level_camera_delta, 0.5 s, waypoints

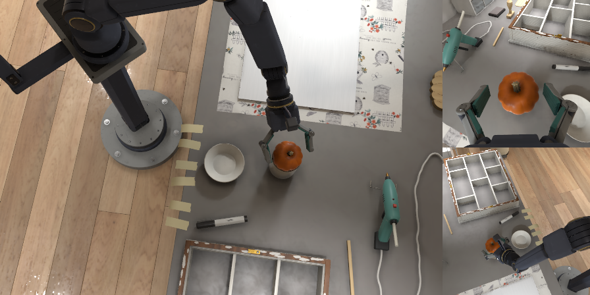R 167 1139 298, 21 62 -76, -96 0 -27, 96. Camera 1255, 0 96 27, 100 0 0

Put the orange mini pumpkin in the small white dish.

R500500500501500500459
